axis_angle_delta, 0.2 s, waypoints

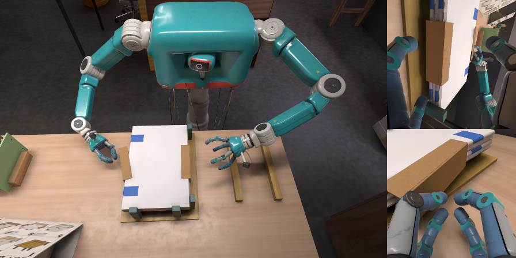R 386 -419 65, 68 68 -28, 34 -63 -70, 16, tips 0 -16 122, 14 0 122, 0 14 122, -15 0 122. L 441 27 164, 14 -88 -46, 76 -21 62, 106, tips 0 60 123, 59 0 123, 0 -60 123, -60 0 123. Base. Camera 854 -98 955, -57 5 -82, 6 100 2

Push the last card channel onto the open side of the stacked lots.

right position: 1.3 1.4 -0.7; rotation: -0.36 -0.19 0.91 4.4; gripper: 0.4; thumb: 0.0 0.1 -0.1; index: -0.2 0.0 -0.1; middle: 0.0 -0.2 -0.1; ring: 0.2 0.0 -0.1
left position: 0.0 0.0 0.0; gripper: 10.7; thumb: 0.0 0.0 0.0; index: 0.1 0.0 0.0; middle: 0.0 -0.1 0.0; ring: 0.0 0.0 0.0
base: 0.0 0.0 0.0
